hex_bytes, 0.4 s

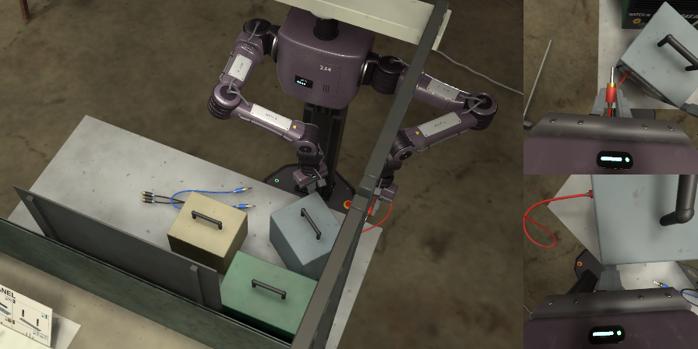R 183 1853 1099, 10 99 -11, -87 4 -49, 0. L 364 1763 974, -16 94 -31, -89 0 45, 17. Base. Camera 2046, 0 85 53, 100 0 0

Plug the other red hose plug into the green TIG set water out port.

7B97F37EA7ED806814FFA800800800800800800FEE800800800
